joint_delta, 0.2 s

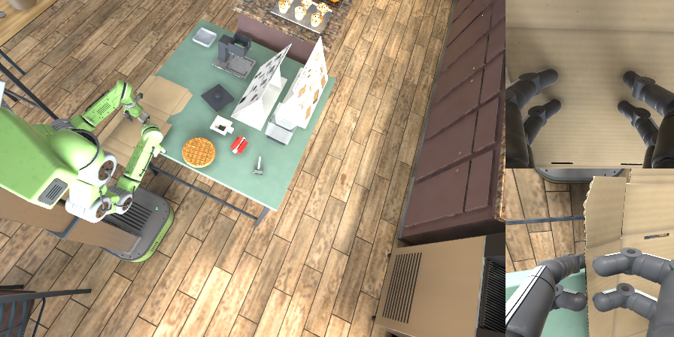R joints -4 -39 49 96 147 132 49, 339 -113 776, 0 26 -97, -1 96 26, 0, tips 0 -4 149, 18 11 108, -18 11 108, -18 -11 109. L joints -20 -10 50 65 131 133 -117, 464 54 778, 0 0 -100, 2 -100 0, 66, tips 18 41 147, 18 -40 147, -18 -40 147, -18 41 147. Torso joints 671. Base. Camera -22 -723 2064, 38 7 -92, 43 -89 11

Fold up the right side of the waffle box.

R491508521490481530493500t500506498i500499500m500500500r500500500 L502501485502515482509499i500500500m500500500r500508501 B500500500
